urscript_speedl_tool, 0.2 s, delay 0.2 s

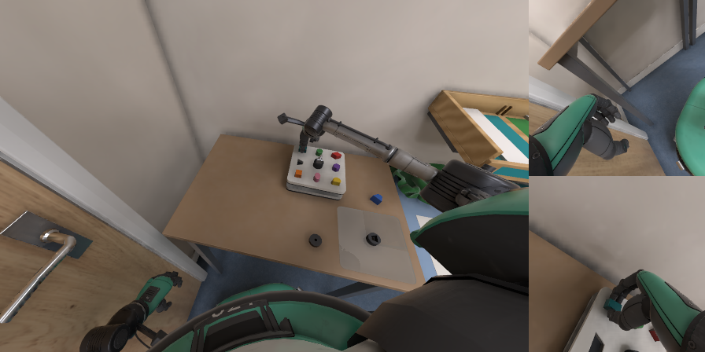R 164 476 535, -1 100 1, 25 -1 97, 15, tips 15 30 125, 23 60 126, 6 60 126, -10 42 56, -22 42 51. L -289 707 61, -1 100 -1, -21 -1 -98, 40, tips 15 -19 125, 21 -74 125, 4 -74 125, -12 -75 122, -27 -77 109. Base. Camera 1352, 2 78 63, 100 -2 0

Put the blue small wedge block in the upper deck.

speedl(in_tool([0.001, 0.001, -0.058, 0.00, 0.00, 0.00]), a=5) # right
rq_move(192) # right
set_thumb([-0.001, -0.007, 0.000]) # right
set_index([-0.002, 0.018, 0.000]) # right
set_middle([0.000, 0.018, 0.000]) # right
set_ring([0.001, -0.005, 0.017]) # right
set_little([-0.004, -0.001, 0.013]) # right
speedl(in_tool([0.000, 0.000, 0.000, 0.00, 0.00, 0.00]), a=5) # left
rq_move(148) # left
set_thumb([0.000, 0.000, 0.000]) # left
set_index([0.000, 0.000, 0.000]) # left
set_middle([0.000, 0.000, 0.000]) # left
set_ring([0.000, 0.000, 0.000]) # left
set_little([0.000, 0.000, 0.000]) # left
set_base([0.000, 0.000, 0.00])
